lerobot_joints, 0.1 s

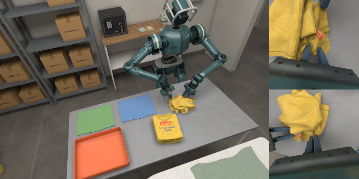R joints 58 62 -75 111 -98 66 -145, 423 -218 859, 9 33 -94, 19 -93 -31, 4. L joints 64 14 -88 85 -102 57 -27, 428 -89 819, -3 -48 -88, -100 7 -1, 25. Torso joints 401. Base. Camera 1239 -686 1818, -72 15 -68, 28 96 -9
{"right_j1.pos": 58.4, "right_j2.pos": 62.0, "right_j3.pos": -74.5, "right_j4.pos": 110.7, "right_j5.pos": -98.0, "right_j6.pos": 65.6, "right_j7.pos": -145.3, "right_grip.pos": 4, "left_j1.pos": 64.3, "left_j2.pos": 14.3, "left_j3.pos": -88.2, "left_j4.pos": 85.2, "left_j5.pos": -102.4, "left_j6.pos": 57.4, "left_j7.pos": -26.6, "left_grip.pos": 22, "t1.pos": 400.9, "forward.pos": 0.0, "left.pos": 0.0, "turn_left.pos": 0.0}

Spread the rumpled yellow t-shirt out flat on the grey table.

{"right_j1.pos": 58.4, "right_j2.pos": 62.0, "right_j3.pos": -74.5, "right_j4.pos": 110.6, "right_j5.pos": -97.9, "right_j6.pos": 65.6, "right_j7.pos": -145.4, "right_grip.pos": 6, "left_j1.pos": 64.1, "left_j2.pos": 14.0, "left_j3.pos": -88.3, "left_j4.pos": 84.7, "left_j5.pos": -102.2, "left_j6.pos": 57.5, "left_j7.pos": -26.7, "left_grip.pos": 13, "t1.pos": 400.7, "forward.pos": 0.0, "left.pos": -0.1, "turn_left.pos": 0.0}
